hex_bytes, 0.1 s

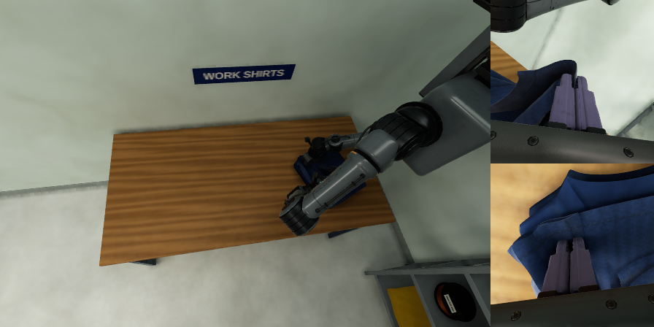R 462 1197 608, 2 100 1, 87 -2 50, 6. L 522 987 439, 85 1 53, 50 -35 -79, 5. Base. Camera 1271, 7 89 44, 100 -8 0

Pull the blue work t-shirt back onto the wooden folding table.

8008007E0820809801EA2800800800800800800EF8800800800
